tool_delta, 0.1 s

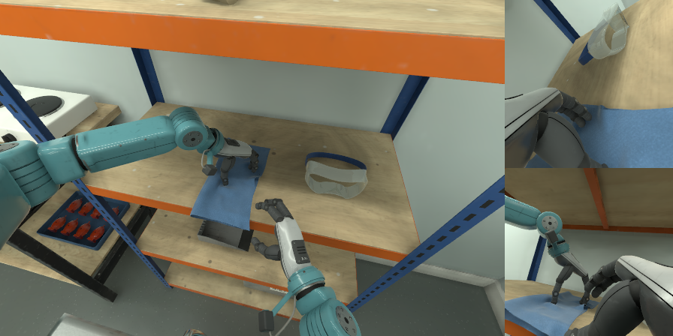R 15 449 254, -56 53 64, 18 -67 72, 61, tips 15 9 124, 21 85 125, 4 85 125. L -36 480 428, 1 100 1, -83 1 -56, 74, tips 15 -2 125, 21 -91 125, 5 -90 125. Camera 1443, 0 73 69, 100 0 0

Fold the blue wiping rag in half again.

R500500500500500500501t500500500i500500500m500500500 L500502504499500500506t501504500i500500500m500496500
